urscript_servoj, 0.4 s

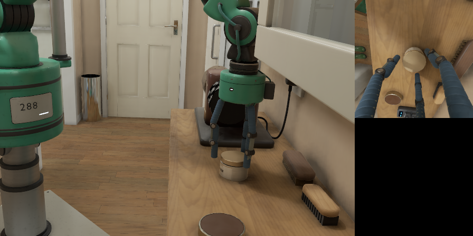R joints -11 41 20 68 0 51 2, 882 162 56, 0 0 -100, -15 99 0, 82. Torso joints 155. Camera 1340 -518 397, -66 69 -30, 71 70 4
servoj([-0.1881, 0.7224, 0.3572, 1.1784, -0.0021, 0.8867, 0.0362])
rq_move(91)
set_torso([0.155])

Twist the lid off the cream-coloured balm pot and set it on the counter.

servoj([-0.1882, 0.7226, 0.3576, 1.1785, -0.0021, 0.8856, 0.0363])
rq_move(171)
